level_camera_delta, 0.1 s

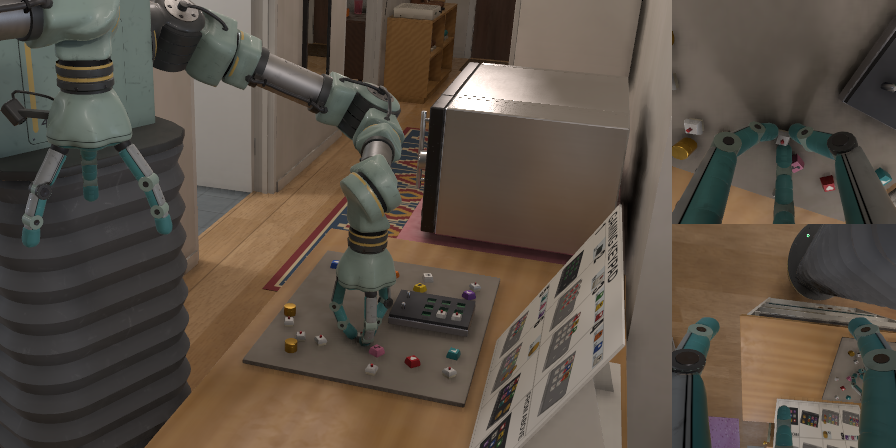R -263 371 893, 0 100 0, 65 0 76, 142, tips 0 -82 147, 71 41 147, -71 41 147. L 66 667 1160, 0 100 0, 76 0 65, 15, tips 0 15 147, 14 -8 147, -14 -8 146. Base. Camera 690, 1 38 92, 100 -4 0

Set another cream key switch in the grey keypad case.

R500500500 L500501500500500500485t500496499i496503498m504503498 B500500500
